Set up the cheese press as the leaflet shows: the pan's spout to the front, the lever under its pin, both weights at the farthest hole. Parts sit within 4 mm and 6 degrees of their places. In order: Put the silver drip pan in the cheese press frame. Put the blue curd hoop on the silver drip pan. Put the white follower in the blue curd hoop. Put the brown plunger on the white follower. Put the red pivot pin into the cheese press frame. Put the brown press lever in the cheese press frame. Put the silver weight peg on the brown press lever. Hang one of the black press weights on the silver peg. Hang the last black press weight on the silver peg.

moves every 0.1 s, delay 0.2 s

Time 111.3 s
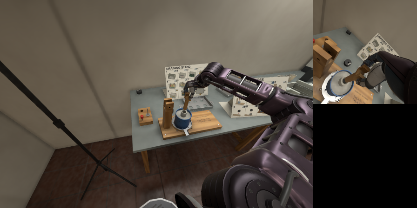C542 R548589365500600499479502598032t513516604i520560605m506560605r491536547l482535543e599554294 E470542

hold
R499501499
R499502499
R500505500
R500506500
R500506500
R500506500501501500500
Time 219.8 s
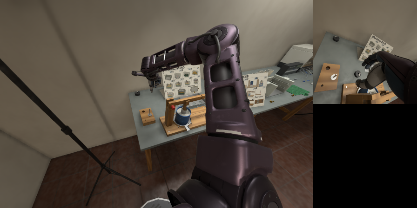C542 R495589383500600498524502597040t513513604i520566606m505566606r492534556l482533550e541519324 E462542

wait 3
R500502499
R500507499e501508500
R500514499e501516500
R500520498e501522500
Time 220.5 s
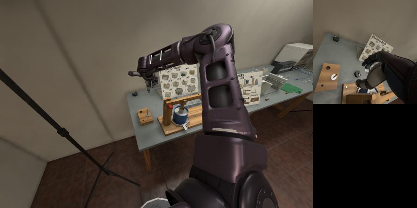C542 R494590383500600498524502597040t513513604i520566606m505566606r492534556l482533550e540520324 E462542

R499525498e500525501
R499527498e499525501
R499528499e499526501
R500525499e500525500
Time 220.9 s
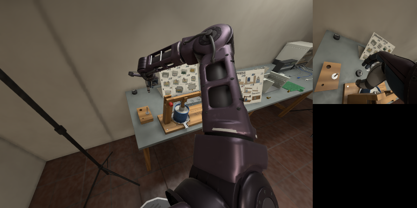C542 R494591383500600498524502597040t513513604i520566606m505566606r492534556l482533550e540520324 E462542

R500525499e501526500
R500525498e501526500
R500524498e501526500
R500524498e501525500
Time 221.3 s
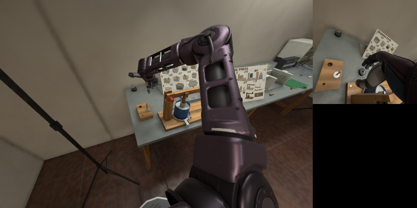C542 R494591384500600498524502597040t513513604i520566606m505566606r492534556l482533550e540521324 E462542

R500523499e501525500
R500523499e501524500
R500522499e501524500
R499523498e501524500
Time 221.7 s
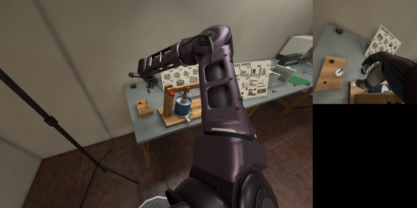C542 R494591384500600498524502597040t513513604i520566606m505566606r492534556l482533550e540520324 E462542

R499522498e501524500
R499522498e501524500
R500522499e501524500
R500520499e501523499
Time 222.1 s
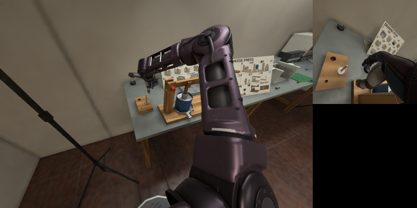C542 R494591383500600498524502597040t513513604i520566606m505566606r492534556l482533550e540520324 E462542

R500515499e502520499
R500509499
hold
hold
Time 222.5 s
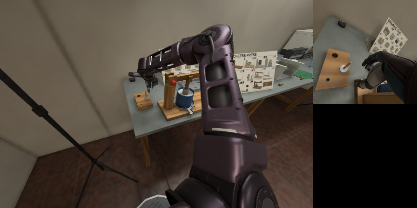C542 R494589383500600498524502597040t513513604i520566606m505566606r492534556l482533550e541519324 E462542

R499500498
hold
hold
R498501501t500505500i500494499m500494499
R495502504
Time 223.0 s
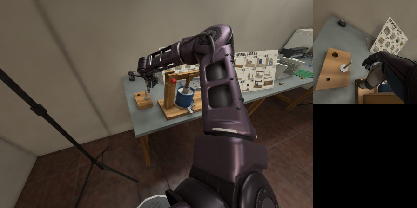C542 R494590383500600498524502597040t513513604i520566606m505566606r492534556l482533550e540519324 E462542

R489505510500501500500i500495500m500495500
R484507514501502500500i500499500m500499500
R482511515t500507499i500497500m500497499r500500498l500501498
R484515513501502500500t500501500i500499500m500499500r500501500l500501500
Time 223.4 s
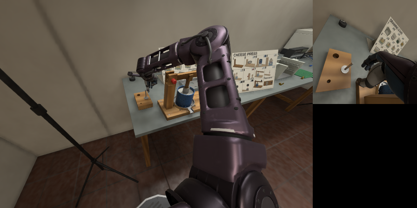C542 R492591386500600498524502597030t513518604i520560605m505560605r492534556l482533550e535521326 E462542

R489521508t500505500i500497500m500497500r500500499l500500499
R494525504t500498501i500501501m500501501r500500501l500500501
R497527501i500501500
R498525499m500502500l500500501
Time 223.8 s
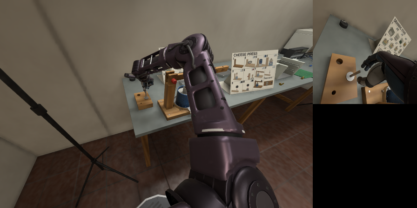C542 R487598391500600499526501596024t513522604i520558605m505558605r492534555l482533549e528527328 E462542

R499519499
R500512499
R501506499
hold
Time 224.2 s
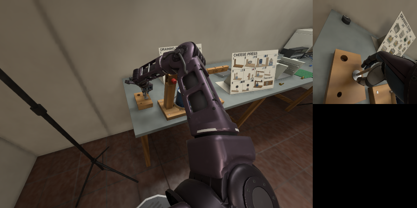C542 R486606391500600499526501596028t513520605i520559605m505559605r492534555l482533550e526530329 E462542

hold
hold
Rt500507500i500496500m500495500
hold
Ri500496500m500495500
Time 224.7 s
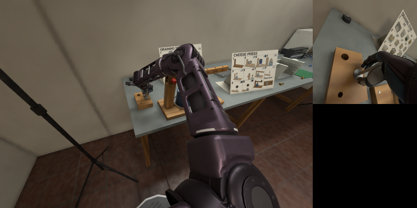C542 R486608391500600499526501596026t513521605i520559605m505559605r492534556l482533550e526531329 E462542

Rt500506499i500495500m500495500
Rt500505500m500495500
Rt500505500i500495500m500495500
Rt500504500i500495500m500495500
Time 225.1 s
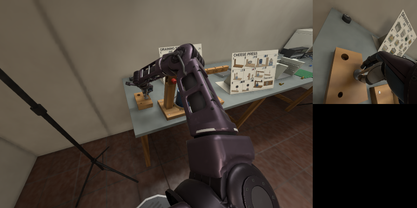C542 R486608391500600499526501596013t513528604i520553605m505553605r492534555l482533550e526531329 E462542

Rt500505500i500495500m500495500
Rt500505500i500495500m500495500
Rt499500500i500495500m500495500
Rt500504498i499498499m500499499
